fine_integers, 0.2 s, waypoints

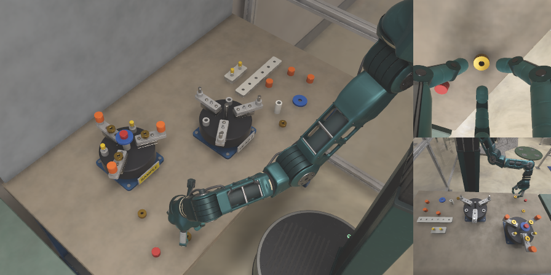R 416 374 57, 0 0 -100, -99 17 0, 44, tips 0 -30 152, 26 15 152, -26 15 152. Camera 120 824 1221, 28 -53 -80, -88 -48 1
41642,37440,5653,-20214,24023,-26,4379,0,-3026,15247,2633,1520,15235,-2591,1496,15241

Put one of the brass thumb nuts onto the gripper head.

41635,37462,3347,-20050,24174,14,4359,0,-3083,15262,2689,1495,15244,-2604,1546,15251
